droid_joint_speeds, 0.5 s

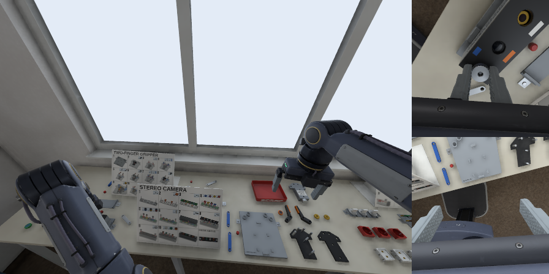R joints -13 8 5 91 -20 88 20, 400 -196 428, 0 0 -100, 0 -100 0, 110. L joints 53 37 -16 83 1 43 69, 277 640 93, 0 1 -100, 73 69 0, 23. Torso joints 596. Base. Camera 59 22 829, 81 20 -55, 24 -97 0

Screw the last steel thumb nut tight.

[0.00, 0.00, 0.00, 0.00, 0.00, 0.00, 0.00, 0.00, 0.31, -0.01, 0.47, -0.01, -0.43, 0.03, -1.75, 1.00, 0.001, 0.000, 0.000, 0.000]
